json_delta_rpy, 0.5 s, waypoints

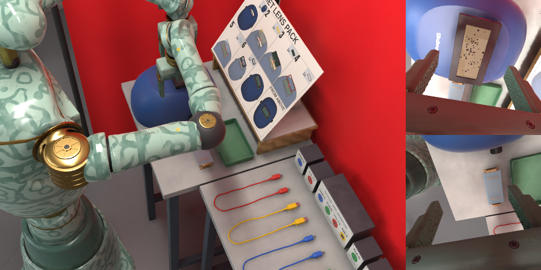R 445 -71 1116, -1 0 -100, 97 -25 -1, 86. L 537 64 1100, 0 0 -100, 97 -26 0, 86. Base. Camera -100 -878 2249, 37 45 -81, 81 -58 4

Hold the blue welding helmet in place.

{"right": {"position": {"x": -0.8, "y": -0.6, "z": 0.3}, "rotation": {"roll": 0.0, "pitch": -0.1, "yaw": 0.0}}, "left": {"position": {"x": -0.8, "y": -0.6, "z": 0.4}, "rotation": {"roll": 0.0, "pitch": -0.1, "yaw": 0.0}}, "base": {"forward": 11.5, "left": 15.7, "turn_left": -0.1}}
